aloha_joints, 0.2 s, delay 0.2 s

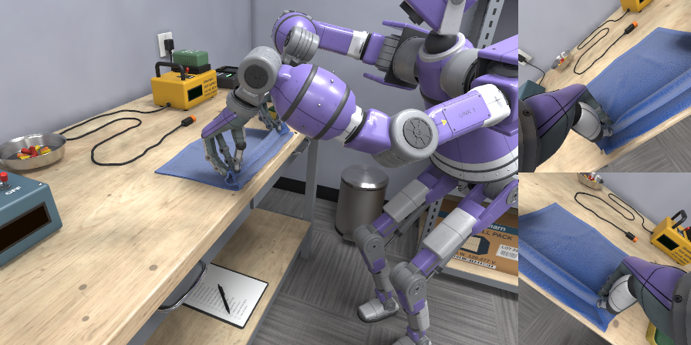R joints 139 40 -96 115 -101 95 -66, 503 -117 689, -14 20 -97, 75 -62 -23, 0, tips 15 35 124, 21 50 125, 3 49 125, -12 47 122. L joints 108 9 -38 58 52 -91 -15, 674 57 692, -8 13 -99, -70 70 15, 0, tips 15 -34 125, 21 -49 125, 3 -48 126, -12 -47 122. Torso joints 319. Camera 841 687 1039, -30 -82 -49, -94 35 0
[1.889, 0.165, -0.666, 1.018, 0.904, -1.594, -0.260, 0.00, 0.015, -0.034, 0.125, 0.021, -0.049, 0.125, 0.003, -0.048, 0.126, -0.012, -0.047, 0.122, 2.426, 0.699, -1.684, 1.999, -1.758, 1.653, -1.148, 0.00, 0.015, 0.035, 0.124, 0.021, 0.050, 0.125, 0.003, 0.049, 0.125, -0.012, 0.047, 0.122, 0.319]

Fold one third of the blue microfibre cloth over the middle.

[1.876, 0.159, -0.670, 1.014, 0.894, -1.573, -0.263, 0.00, 0.022, -0.081, 0.098, 0.018, -0.022, 0.109, 0.006, -0.033, 0.117, -0.012, -0.048, 0.122, 2.412, 0.707, -1.692, 1.999, -1.778, 1.641, -1.150, 0.00, 0.022, 0.081, 0.097, 0.018, 0.022, 0.111, 0.005, 0.036, 0.118, -0.012, 0.047, 0.122, 0.319]
